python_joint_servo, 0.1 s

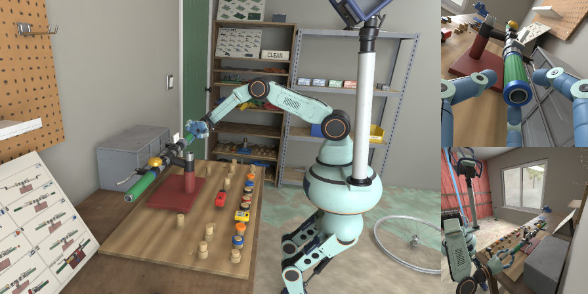R joints 13 56 70 85 99 -45, 598 106 1028, 6 100 1, 100 -6 0, 46, tips 0 -30 146, 27 16 147, -28 16 146. Torso joints 267. Base. Camera 260 1272 1410, 16 -93 -34, -98 -19 5
arm.servo_j([0.230, 0.978, 1.223, 1.483, 1.720, -0.783])
arm.gripper.move(0.046)
arm.move_thumb(0.000, -0.030, 0.146)
arm.move_index(0.027, 0.016, 0.147)
arm.move_middle(-0.028, 0.016, 0.146)
torso.move(0.267)
base.move(0.000, 0.000, 0.000)

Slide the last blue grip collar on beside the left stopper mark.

arm.servo_j([0.243, 0.980, 1.219, 1.476, 1.731, -0.783])
arm.move_middle(-0.027, 0.015, 0.147)
